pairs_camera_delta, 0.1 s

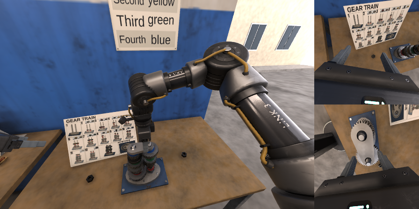R -57 181 490, 0 87 50, -19 -49 85, 62. L -493 146 412, 15 35 93, 97 11 -19, 88. Base. Head -11 30. Camera 1448, 0 -87 -50

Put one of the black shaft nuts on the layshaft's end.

R: position x=+47 y=-7 z=+11 rotation rx=-0.1 ry=+0.0 rz=+0.0 grip=-8 | L: position x=+1 y=+0 z=+0 rotation rx=+0.1 ry=-0.1 rz=+0.1 | base forward=+0 left=+0 turn_left=+0.0
